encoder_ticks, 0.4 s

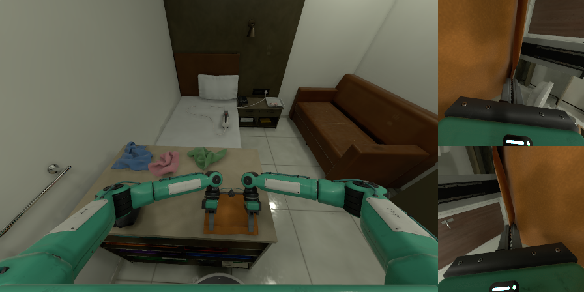R joints 57 33 -93 92 104 -93 -30, 371 -138 822, -75 3 -66, 66 -2 -75, 3. L joints 52 18 -86 83 99 -100 -26, 378 34 822, -75 3 -66, -66 3 75, 2. Torso joints 723. Base. Head 0 42. Camera 139 -1 1520, 74 0 -67, 0 -100 0
2696,2421,988,3090,3233,987,1710,3,2641,2251,1072,2989,3170,905,1753,2,723,0,0,2048,2049,2526

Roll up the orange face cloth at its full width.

2697,2423,988,3094,3234,986,1712,14,2641,2252,1073,2994,3171,904,1757,14,723,0,0,2048,2050,2526
